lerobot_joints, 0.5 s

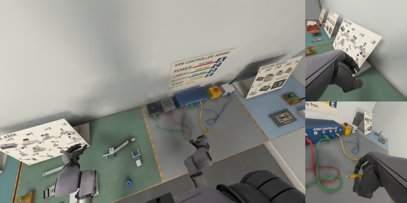R joints -49 -7 123 -44 -58 95, 175 -338 879, 22 4 -98, 20 -98 0, 0, tips 12 37 108, 22 54 110, 5 45 62, -12 44 56, -28 40 50. L joints -32 23 135 -12 -68 107, 358 372 1004, 55 -30 -78, -31 -94 14, 24, tips 15 -27 124, 22 -66 125, 5 -67 125, -11 -40 66, -27 -38 60. Torso joints 565. Base. Head -18 65. Camera 218 -18 1656, 40 -13 -91, -31 -95 0
{"right_j1.pos": -49.1, "right_j2.pos": -7.1, "right_j3.pos": 123.4, "right_j4.pos": -44.0, "right_j5.pos": -57.9, "right_j6.pos": 95.3, "right_grip.pos": 0, "right_thumb_x.pos": 11.9, "right_thumb_y.pos": 36.7, "right_thumb_z.pos": 107.6, "right_index_x.pos": 21.5, "right_index_y.pos": 54.3, "right_index_z.pos": 109.6, "right_middle_x.pos": 5.0, "right_middle_y.pos": 44.8, "right_middle_z.pos": 62.2, "right_ring_x.pos": -11.9, "right_ring_y.pos": 43.7, "right_ring_z.pos": 55.5, "right_little_x.pos": -27.8, "right_little_y.pos": 40.2, "right_little_z.pos": 50.0, "left_j1.pos": -32.0, "left_j2.pos": 23.2, "left_j3.pos": 134.8, "left_j4.pos": -12.3, "left_j5.pos": -67.7, "left_j6.pos": 107.2, "left_grip.pos": 25, "left_thumb_x.pos": 15.1, "left_thumb_y.pos": -27.5, "left_thumb_z.pos": 124.5, "left_index_x.pos": 22.2, "left_index_y.pos": -66.2, "left_index_z.pos": 125.4, "left_middle_x.pos": 5.0, "left_middle_y.pos": -66.5, "left_middle_z.pos": 124.8, "left_ring_x.pos": -11.3, "left_ring_y.pos": -40.3, "left_ring_z.pos": 65.8, "left_little_x.pos": -27.1, "left_little_y.pos": -37.8, "left_little_z.pos": 59.5, "t1.pos": 565.1, "forward.pos": 0.0, "left.pos": 0.0, "turn_left.pos": 0.0, "pan.pos": -18.0, "tilt.pos": 65.0}

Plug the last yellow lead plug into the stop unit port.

{"right_j1.pos": -49.1, "right_j2.pos": -7.0, "right_j3.pos": 123.4, "right_j4.pos": -43.8, "right_j5.pos": -57.9, "right_j6.pos": 95.2, "right_grip.pos": 0, "right_thumb_x.pos": 17.1, "right_thumb_y.pos": 47.5, "right_thumb_z.pos": 102.4, "right_index_x.pos": 20.4, "right_index_y.pos": 43.6, "right_index_z.pos": 102.2, "right_middle_x.pos": 5.0, "right_middle_y.pos": 44.8, "right_middle_z.pos": 62.4, "right_ring_x.pos": -11.9, "right_ring_y.pos": 43.7, "right_ring_z.pos": 55.6, "right_little_x.pos": -28.0, "right_little_y.pos": 40.1, "right_little_z.pos": 50.0, "left_j1.pos": -31.9, "left_j2.pos": 23.0, "left_j3.pos": 134.8, "left_j4.pos": -12.4, "left_j5.pos": -67.7, "left_j6.pos": 107.1, "left_grip.pos": 25, "left_thumb_x.pos": 14.3, "left_thumb_y.pos": -27.6, "left_thumb_z.pos": 124.7, "left_index_x.pos": 22.1, "left_index_y.pos": -66.6, "left_index_z.pos": 125.9, "left_middle_x.pos": 5.0, "left_middle_y.pos": -66.5, "left_middle_z.pos": 124.8, "left_ring_x.pos": -11.4, "left_ring_y.pos": -40.5, "left_ring_z.pos": 65.5, "left_little_x.pos": -27.3, "left_little_y.pos": -37.7, "left_little_z.pos": 59.6, "t1.pos": 565.1, "forward.pos": -14.7, "left.pos": -126.9, "turn_left.pos": 0.0, "pan.pos": -18.0, "tilt.pos": 65.0}
